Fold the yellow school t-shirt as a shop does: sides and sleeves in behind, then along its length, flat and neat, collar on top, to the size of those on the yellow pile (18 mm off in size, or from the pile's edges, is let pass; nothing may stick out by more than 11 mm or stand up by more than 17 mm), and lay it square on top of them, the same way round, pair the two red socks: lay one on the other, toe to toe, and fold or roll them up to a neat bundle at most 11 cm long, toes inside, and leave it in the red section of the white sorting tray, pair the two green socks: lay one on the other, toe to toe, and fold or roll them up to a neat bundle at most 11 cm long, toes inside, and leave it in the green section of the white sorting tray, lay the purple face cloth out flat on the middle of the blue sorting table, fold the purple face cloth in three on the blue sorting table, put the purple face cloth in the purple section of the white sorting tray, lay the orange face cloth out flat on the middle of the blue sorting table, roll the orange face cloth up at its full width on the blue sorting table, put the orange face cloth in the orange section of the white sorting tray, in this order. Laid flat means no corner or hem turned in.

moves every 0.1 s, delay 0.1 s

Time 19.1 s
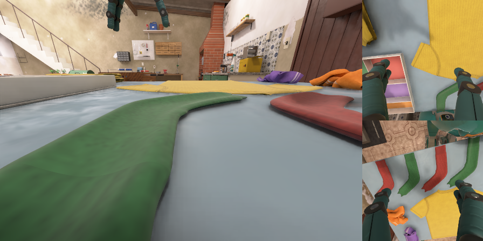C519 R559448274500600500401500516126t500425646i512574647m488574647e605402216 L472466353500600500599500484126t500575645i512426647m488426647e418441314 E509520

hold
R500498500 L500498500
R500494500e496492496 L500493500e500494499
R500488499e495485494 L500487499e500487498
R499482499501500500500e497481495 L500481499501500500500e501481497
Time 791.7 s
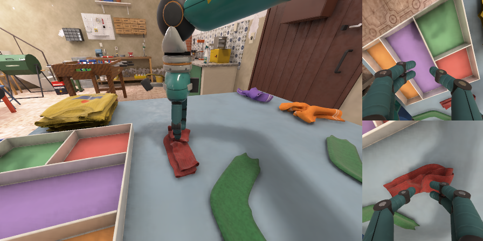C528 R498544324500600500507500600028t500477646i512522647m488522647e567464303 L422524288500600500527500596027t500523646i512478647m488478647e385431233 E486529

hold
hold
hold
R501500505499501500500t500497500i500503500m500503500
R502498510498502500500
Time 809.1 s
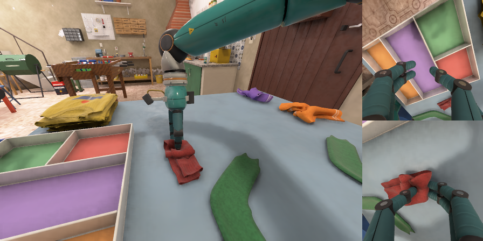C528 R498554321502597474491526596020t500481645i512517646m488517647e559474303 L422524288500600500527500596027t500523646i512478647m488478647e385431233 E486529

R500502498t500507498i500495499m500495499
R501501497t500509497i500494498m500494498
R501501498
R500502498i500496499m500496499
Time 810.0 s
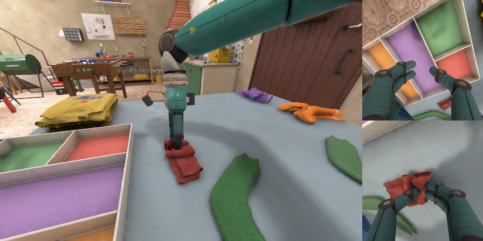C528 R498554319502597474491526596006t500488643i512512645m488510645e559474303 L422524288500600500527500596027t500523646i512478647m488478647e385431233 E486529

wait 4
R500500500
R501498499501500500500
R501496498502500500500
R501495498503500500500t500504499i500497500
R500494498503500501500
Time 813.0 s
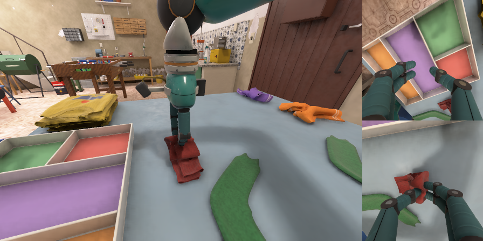C528 R500544311499600503484497599003t500490644i512510646m488510646e571461303 L422524288500600500527500596027t500523646i512478647m488478647e385431233 E486529

R504499487507496501500
R503501488506496502500
R503503488506496502500
R503504488506496501500e501497500
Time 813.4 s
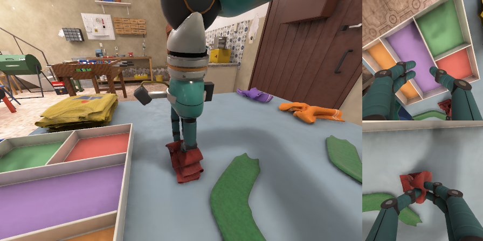C528 R501544305496599514478486596003t500490644i512510646m488510646e573459302 L422524288500600500527500596027t500523646i512478647m488478647e385431233 E486529

R503505489506496501500e500498500
R503507489506496502500e501502500
R503509490505497502500t500506498
R503510491504498501500
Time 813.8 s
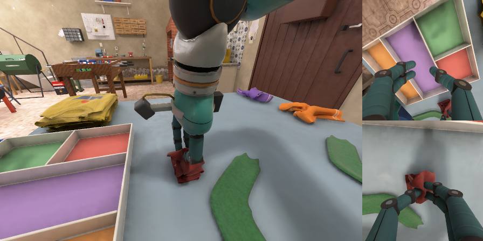C528 R503547301493597523473476593003t500490644i512510646m488510646e574460302 L422524288500600500527500596027t500523646i512478647m488478647e385431233 E486529

R501508493503498501500
R501507495503498501500m500494498
R502506497t500506497
R502505498501500500500i500494498
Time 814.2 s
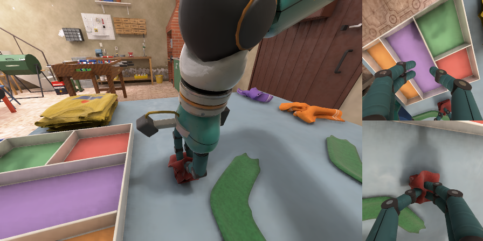C528 R503550298491596527470471591003t500490645i512510646m488510646e573462302 L422524288500600500527500596027t500523646i512478647m488478647e385431233 E486529

R501503499501500500500
hold
hold
hold
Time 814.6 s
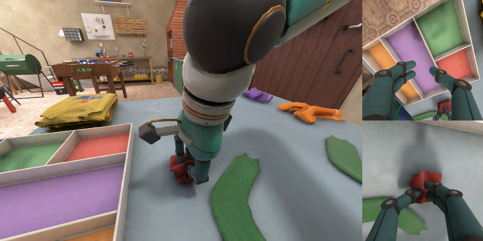C528 R504551298491596528470470591002t500490644i512509646m488510646e573463302 L422524288500600500527500596027t500523646i512478647m488478647e385431233 E486529

R500500499497500499500t500505498i500495498
R500500499493500498500t500501499i500500499m500499499
R501500500492500497500t500495501i500505500m500504500
R501501499492500497500t500494501i500506500m500505500
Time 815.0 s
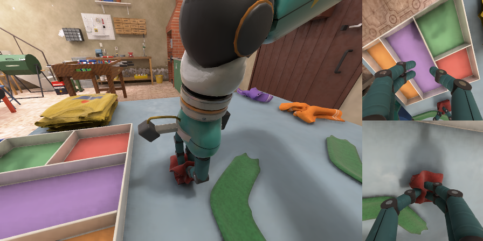C528 R504551297493598521470478593006t500488645i512511646m488511646e573462302 L422524288500600500527500596027t500523646i512478647m488478647e385431233 E486529

R501501498493500498500t500490501i500510501m500510500
R501500498492500498500t500494501i500507501m500507500
R501499498492500497500t500493500i500511500m500511500
R501498498492500497500t500496500i500508500m500509500
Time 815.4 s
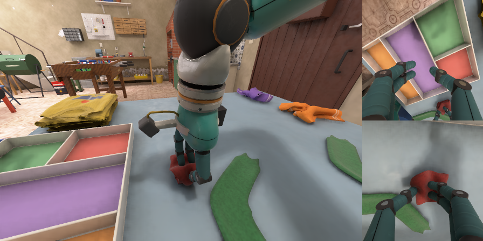C528 R504551296497600509469490595023t500480646i512520647m488520646e573461302 L422524288500600500527500596027t500523646i512478647m488478647e385431233 E486529

R501498497493500498500t500495500i500509500m500510500
R501498498493500498500i500503500m500506500
R501497497i500499500m500499500
R501496496498500499500t500498500i500498500
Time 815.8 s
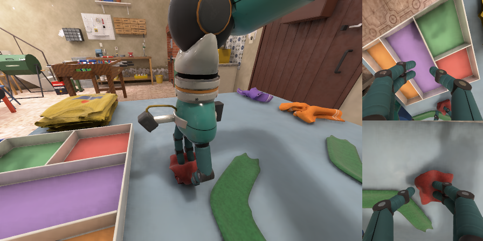C528 R505550295500600500469500595035t500475646i512527646m488528646e573461302 L422524288500600500527500596027t500523646i512478647m488478647e385431233 E486529

R501493495t500499500
R500490495t500495500i500504500m500503500
R499487499t500494500i500505500m500505500e500488499
R498484504t500496500i500504500m500503500
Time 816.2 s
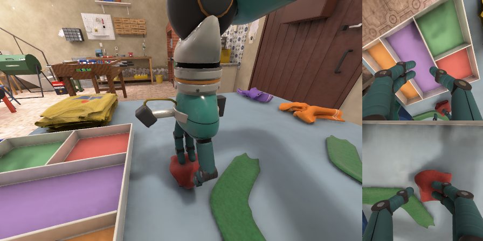C528 R505546293500600500469500595040t500471646i512528646m488528646e573458302 L422524288500600500527500596027t500523646i512478647m488478647e385431233 E486529

R498482512t500490500i500510500m500510500
R498481519t500496500i500504500m500504500
R498483521t500489500i500511500m500511500
R497486519t500490500i500510500m500510500
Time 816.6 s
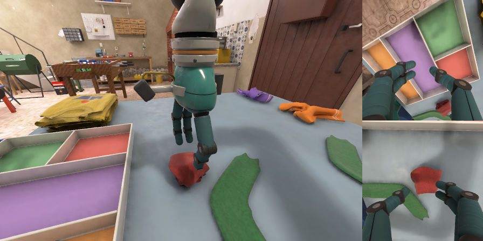C528 R504538300500600499469501595055t500463646i512535647m488535646e574454301 L422524288500600500527500596027t500523646i512478647m488478647e385431233 E486529

R498492512
hold
hold
hold
R500504498500501500500t500496500i500504500m500505500
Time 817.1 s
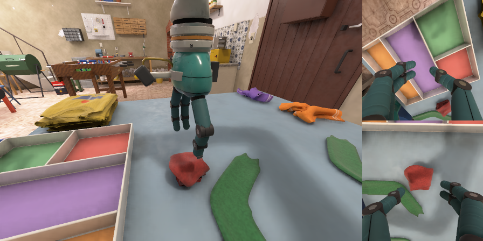C528 R504536303500600500469501595072t500455646i512544647m488544646e574453301 L422524288500600500527500596027t500523646i512478647m488478647e385431233 E486529

R501507497501503500500t500488500i500513500m500513500
R502511496501505500500t500488500
R502514495501506500500
R501516496501505501500
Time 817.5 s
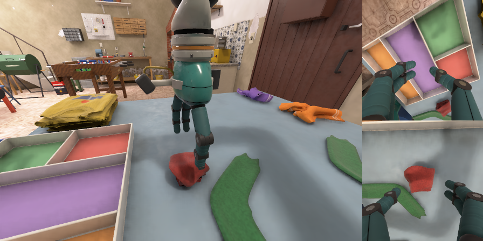C528 R504541301500600501475499597095t500443646i512556647m488555647e574455302 L422524288500600500527500596027t500523646i512478647m488478647e385431233 E486529

R501516498501504501500
R501515498m500501500
R500515498
R501516499
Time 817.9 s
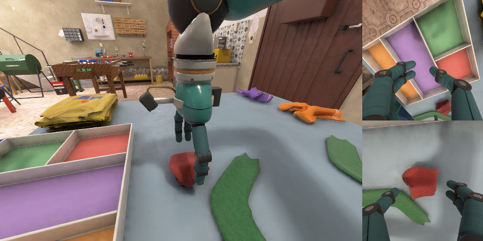C528 R504547300499600502479498598097t500442646i512556647m488557646e574459302 L422524288500600500527500596027t500523646i512478647m488478647e385431233 E486529

R502515500
R501513500
R500512500
R500509499
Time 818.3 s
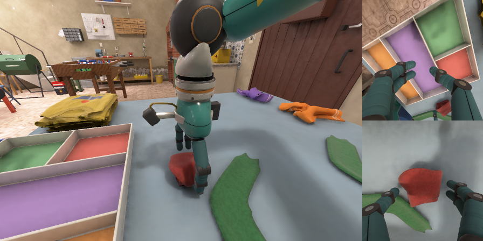C528 R505553300499600502479498598097t500442646i512556647m488557646e573463302 L422524288500600500527500596027t500523646i512478647m488478647e385431233 E486529

R500506499
hold
R501501500
hold
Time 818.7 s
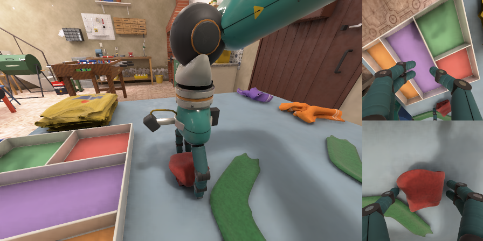C528 R505555300499600502478498598097t500442646i512556647m488557646e573464302 L422524288500600500527500596027t500523646i512478647m488478647e385431233 E486529

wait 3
R500501500
hold
hold
R499501500
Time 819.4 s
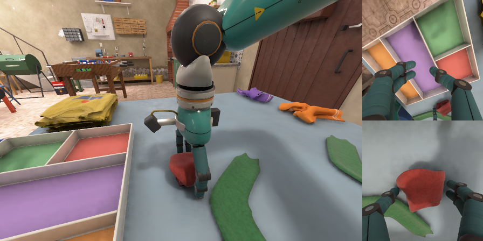C528 R505555300499600502479498598097t500442646i512556647m488557646e573464302 L422524288500600500527500596027t500523646i512478647m488478647e385431233 E486529

hold
hold
hold
R501500501499501500500t500502500i500498500m500498500
R500500501t500506500i500496500m500495500
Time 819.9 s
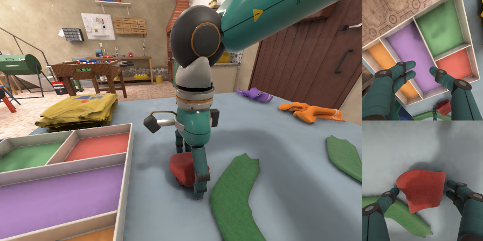C528 R505555300499600501479499598097t500443646i512556647m488556646e573465302 L422524288500600500527500596027t500523646i512478647m488478647e385431233 E486529

R500500502499500499500t500505500i500495500m500495500
R499500502499500499500i500495500m500494500
Rt500507500i500495500m500494500
R500500501i500495500m500494500
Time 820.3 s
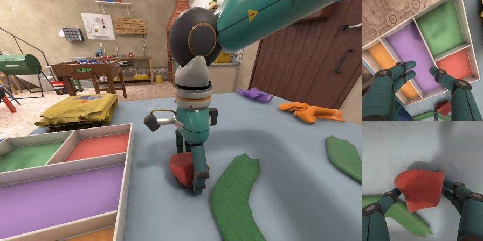C528 R505555301500600500479500598086t500447646i512551646m488551646e572465303 L422524288500600500527500596027t500523646i512478647m488478647e385431233 E486529

R500500501t500508499i500495500m500494500
R500500501t500506499i500495500m500495500
R500500501t500507500i500495500m500495500
Rt500506500i500495500m500495500
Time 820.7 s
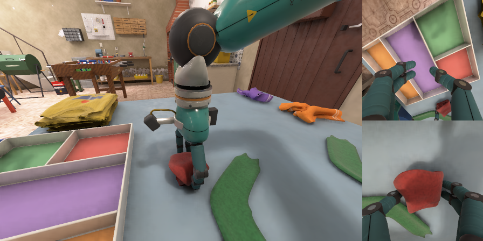C528 R505555301500600500479500598070t500457645i512545646m488544646e572465303 L422524288500600500527500596027t500523646i512478647m488478647e385431233 E486529

Ri500495500m500495500
Ri500495500m500495500
R500501500i500499500m500499500
Rt500505500i500496500m500496500
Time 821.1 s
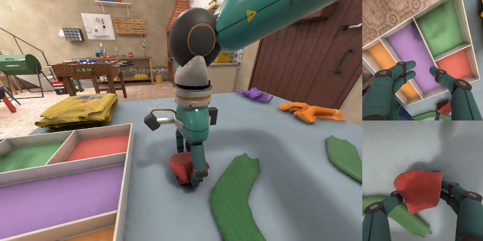C528 R505555301500600500479500598061t500461645i512540646m488539646e572465303 L422524288500600500527500596027t500523646i512478647m488478647e385431233 E486529

R500501500t500508500i500495500m500495500
R500501500
Rt500505500i500495500m500495500
R500501500t500503500m500496500
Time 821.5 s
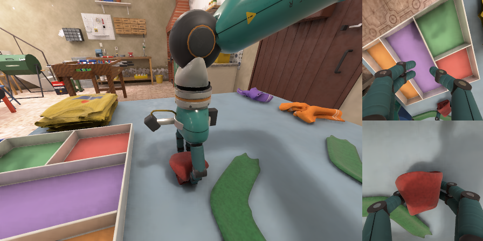C528 R505556301500600500479500598050t500468645i512536646m488534646e572465303 L422524288500600500527500596027t500523646i512478647m488478647e385431233 E486529

hold
Ri500497500
Rm500498500
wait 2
Rt500498500i500499500m500501500
Rt500496500
Rt500496500i500500501
Ri500499500m500502500
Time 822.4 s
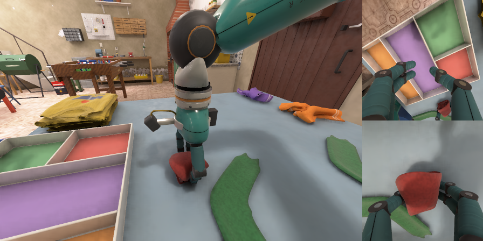C528 R505556301500600500479500598049t500467645i512534647m488533646e572465303 L422524288500600500527500596027t500523646i512478647m488478647e385431233 E486529

Ri500499500
R500500500t500501500m500499500
Rt500505499i500496499m500496499
Rt500507499i500494499m500494499
R500501500t500507499
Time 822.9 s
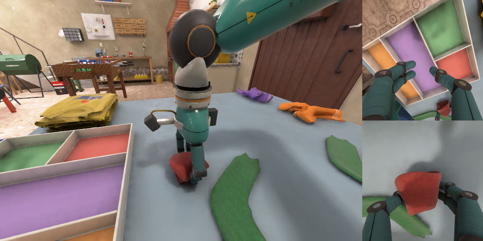C528 R505556301500600500479500598044t500469645i512531646m488531646e572465303 L422524288500600500527500596027t500523646i512478647m488478647e385431233 E486529

Rt500505500i500495500m500495500
Rt500505500i500496500m500495500
R500501500t500503500
hold
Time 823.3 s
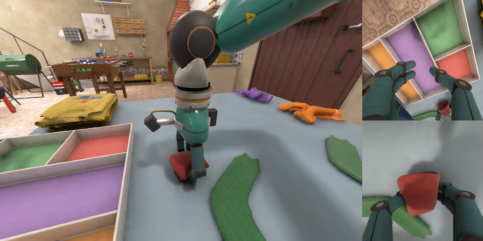C528 R505556301500600500479500598034t500475645i512527646m488525646e572465303 L422524288500600500527500596027t500523646i512478647m488478647e385431233 E486529

Ri500498500
hold
Rt500503500i500496500m500497500
Rt500504499i500495500m500496500
Rt500504499
Rt500504499i500495499m500496499
R500500500m500497500
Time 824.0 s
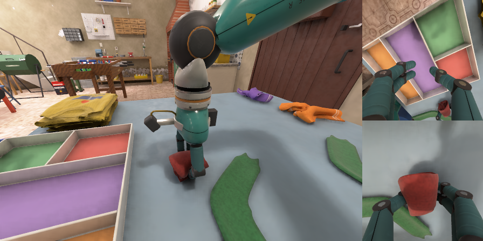C528 R505556301500600500479500598026t500479644i512523646m488522646e572465303 L422524288500600500527500596027t500523646i512478647m488478647e385431233 E486529

Rt500503500i500496500m500497500
R500500500t500503500
Rt500503500i500497500m500497500
R500501500
Rt500501500i500498500
Rm500499500
Rt500499500
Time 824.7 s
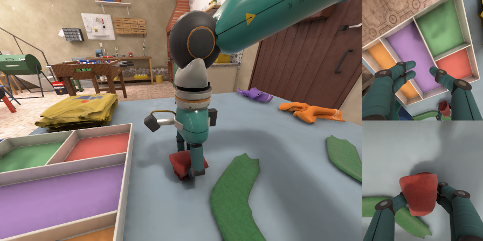C528 R505556301500600500479500598021t500481644i512519646m488519646e572465303 L422524288500600500527500596027t500523646i512478647m488478647e385431233 E486529

Rt500499501i500500501m500500501
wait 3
R500500500
R500499500
R500497500t500499500
R499493500m500501500
R499490500
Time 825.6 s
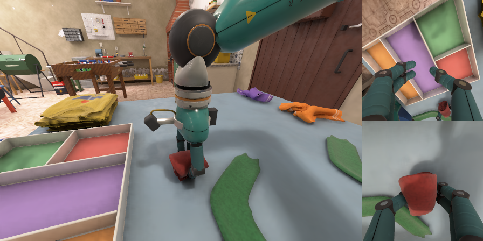C528 R505555301500600500479500598023t500479645i512520647m488519647e572464303 L422524288500600500527500596027t500523646i512478647m488478647e385431233 E486529

R500489500
R500489499
R499489499
R498489500
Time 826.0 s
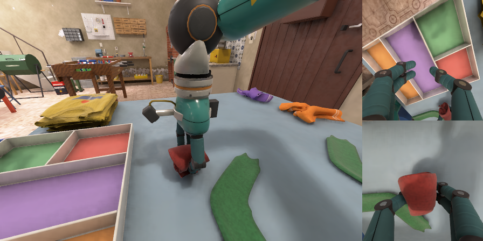C528 R505551301500600500479500598024t500479645i512520647m488520647e573462302 L422524288500600500527500596027t500523646i512478647m488478647e385431233 E486529

R498491501
R498492501
R498492501
R498493501
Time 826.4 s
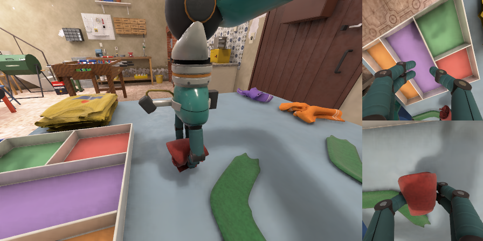C528 R504546301500600500479500598024t500479645i512520647m488520647e573460302 L422524288500600500527500596027t500523646i512478647m488478647e385431233 E486529

R498494502
R499496502
hold
hold
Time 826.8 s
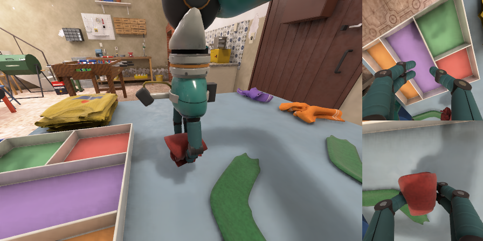C528 R503544302500600500479500598024t500479645i512520647m488520647e573459302 L422524288500600500527500596027t500523646i512478647m488478647e385431233 E486529

hold
R496497500499501500500t500503500i500498500m500497500
R491494501499503500500t500503499i500497499m500497499
R485492503500505500500t500506498i500494498m500494498
R482492503500506500500t500506498i500494498m500494498
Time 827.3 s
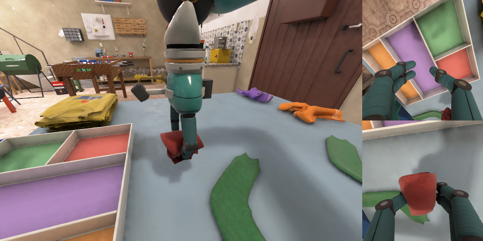C528 R500542303500600499484501599020t500481645i512518646m488518646e570458302 L422524288500600500527500596027t500523646i512478647m488478647e385431233 E486529

R480491503500506500500
R478491503501506500500
R479493504501506500500t500503499
R480495504500506500500
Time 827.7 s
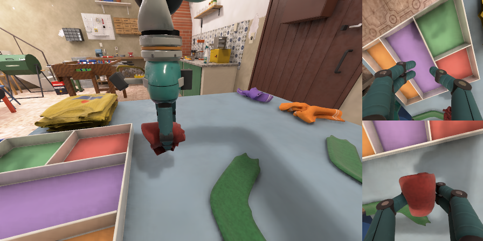C528 R491538304500600500493500600014t500484644i512515645m488515646e562457303 L422524288500600500527500596027t500523646i512478647m488478647e385431233 E486529

R480497505500507500500t500503499
R478498505500508500500
R478499505500507500500
R478499505500507500500
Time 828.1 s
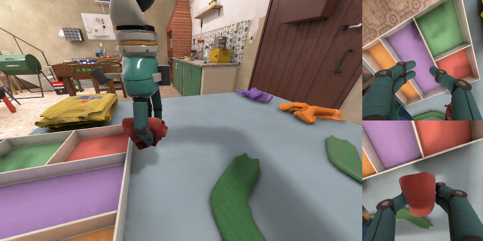C528 R482537306500600499503501600014t500484644i512515645m488515646e553458302 L422524288500600500527500596027t500523646i512478647m488478647e385431233 E486529

R479500505501508500500
R479501504501508500500
R477500504500507501500t500502500i500498500e477501495
R476500505500507501500e476501494
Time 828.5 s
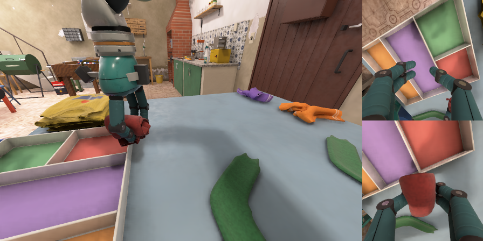C528 R472538308500600499514501599014t500484644i512515645m488515646e544460301 L422524288500600500527500596027t500523646i512478647m488478647e385431233 E486529

R476500505501508500500e476502494
R477501505500508500500m500498500
R478499505500508500500t500501500i500499500m500499500
R479498506501508500500t500500501
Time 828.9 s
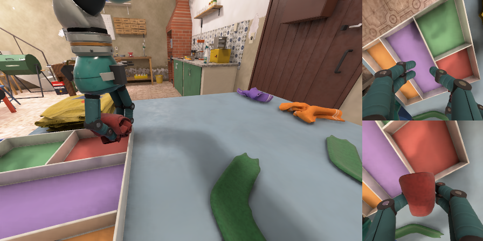C528 R462537311500600499526501597014t500484644i512515646m488516646e533461298 L422524288500600500527500596027t500523646i512478647m488478647e385431233 E486529

R480500504501507500500m500499500
R480501504500507501500
R478503504500507501500i500499500
R477506504500507500500
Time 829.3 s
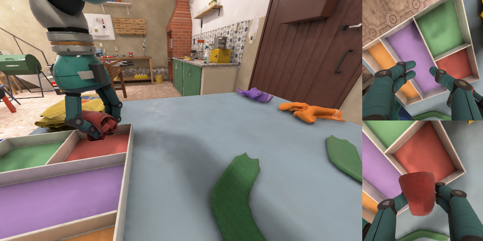C528 R453538313500600499536501593016t500483646i512515646m488516646e524464294 L422524288500600500527500596027t500523646i512478647m488478647e385431233 E486529

R477509505500507500500
R479511507501507500500t500501499
R486514506501505500500m500499500
R494516504501504500500
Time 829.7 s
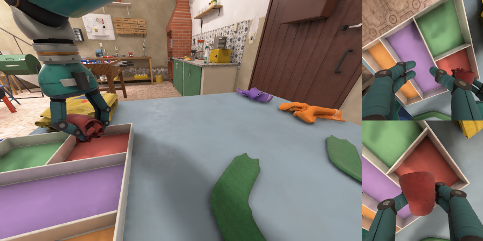C528 R445542315501600499545500589016t500483645i512515646m488516646e512470287 L422524288500600500527500596027t500523646i512478647m488478647e385431233 E486529

R499520504
R501522503
R502520503
R502514505
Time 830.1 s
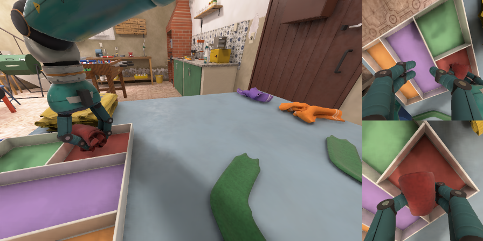C528 R445550316501600500547500588016t500483645i512515646m488516647e510474285 L422524288500600500527500596027t500523646i512478647m488478647e385431233 E486529

R502510506
R502507505
hold
R501501501
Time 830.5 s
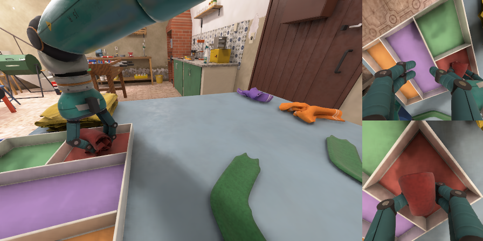C528 R446554318500600500547500588016t500483645i512515646m488516647e509478283 L422524288500600500527500596027t500523646i512478647m488478647e385431233 E486529

hold
hold
R500501500t500500501
Rt500499500i500501500m500501500
R499501500499500500500t500495500i500506500m500505500
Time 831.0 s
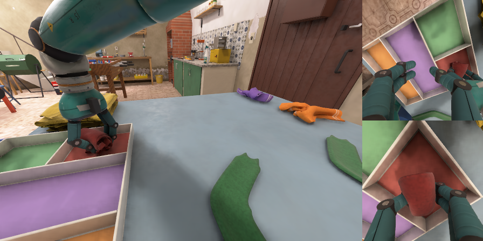C528 R446554318500600500547500588016t500482646i512515646m488516647e509478283 L422524288500600500527500596027t500523646i512478647m488478647e385431233 E486529

R499501500t500496500i500505500m500504500
Rt500490500i500511500m500510500
Ri500508500
Rm500506500
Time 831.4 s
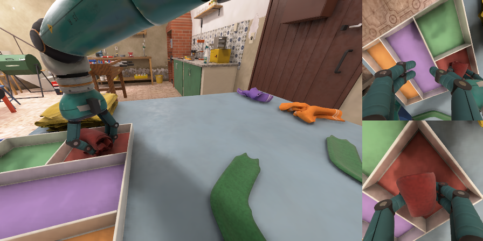C528 R446554318500600499547501588031t500475646i512523647m488523647e508479282 L422524288500600500527500596027t500523646i512478647m488478647e385431233 E486529

hold
hold
Rt500496500i500504500m500504500
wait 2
Rt500499500
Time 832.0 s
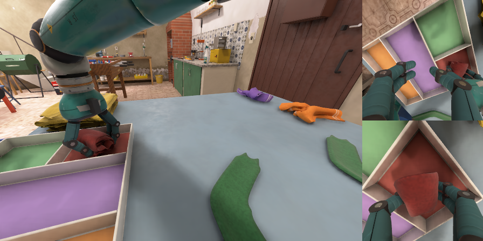C528 R446554318500600499547501588047t500467645i512531647m488532647e508479282 L422524288500600500527500596027t500523646i512478647m488478647e385431233 E486529

Rt500496500i500504500m500504500
hold
Rt500497500
hold
Rt500496500i500504500m500504500
Ri500504500
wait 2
Rt500496500i500504500m500504500
Ri500504500m500504500
R500499500i500504500m500504500
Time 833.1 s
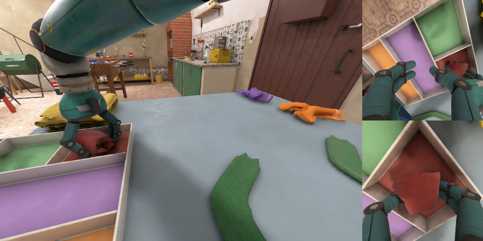C528 R446554318500600499547501588064t500459645i512540646m488540647e508479282 L422524288500600500527500596027t500523646i512478647m488478647e385431233 E486529

R500497500t500495500i500505500m500505500
R500495500t500496500
R500494500t500493500i500507500m500507500
R499492500t500497500i500504500m500504500
